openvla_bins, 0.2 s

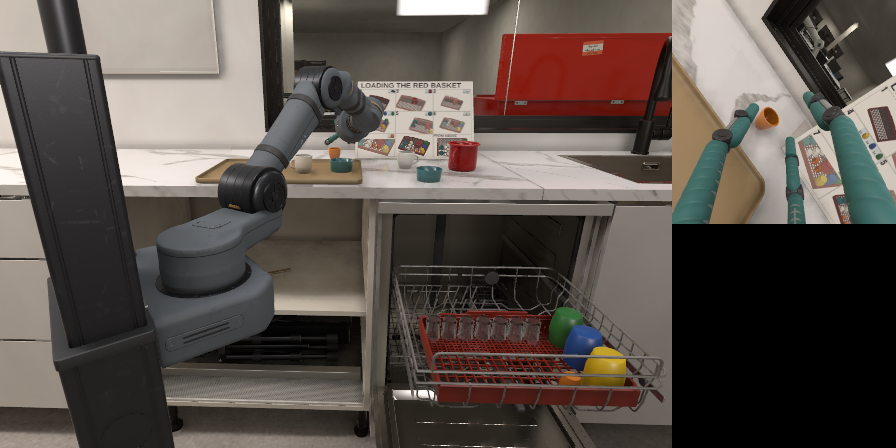R 7 -304 1372, -27 -3 96, -9 -99 -5, 77. Base. Camera 958, 0 -94 -33

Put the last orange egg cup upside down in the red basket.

127 131 134 128 128 128 142 128 128 128
